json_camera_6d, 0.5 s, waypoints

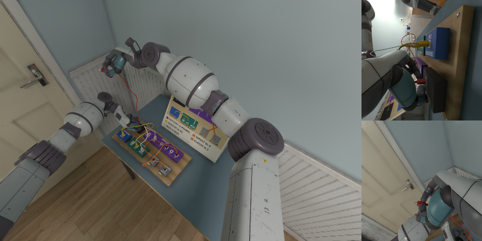R -319 -206 697, -80 56 21, -37 -74 56, 0, tips 25 43 133, 27 70 136, 9 56 79. L -253 24 1045, 75 20 64, -37 -67 64, 8, tips 24 -38 133, 26 -79 135, 9 -54 88. Base. Camera 910, 3 -61 -80
{"right": {"position": [-0.319, -0.206, 0.697], "rotation": [-0.467, -0.368, -0.804, -0.375, -0.741, 0.557], "gripper": 0.000, "thumb": [0.025, 0.043, 0.133], "index": [0.027, 0.070, 0.136], "middle": [0.009, 0.056, 0.079]}, "left": {"position": [-0.253, 0.024, 1.045], "rotation": [-0.555, 0.713, 0.428, -0.369, -0.672, 0.642], "gripper": 0.008, "thumb": [0.024, -0.038, 0.133], "index": [0.026, -0.079, 0.135], "middle": [0.009, -0.054, 0.088]}, "base": [0.000, 0.000, 0.000]}

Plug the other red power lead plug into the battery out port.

{"right": {"position": [-0.319, -0.205, 0.698], "rotation": [-0.466, -0.368, -0.804, -0.375, -0.741, 0.557], "gripper": 0.000, "thumb": [0.026, 0.051, 0.129], "index": [0.028, 0.062, 0.131], "middle": [0.009, 0.056, 0.079]}, "left": {"position": [-0.252, 0.025, 1.045], "rotation": [-0.555, 0.713, 0.429, -0.368, -0.673, 0.642], "gripper": 0.010, "thumb": [0.024, -0.036, 0.133], "index": [0.026, -0.079, 0.136], "middle": [0.008, -0.055, 0.098]}, "base": [0.000, 0.000, 0.000]}
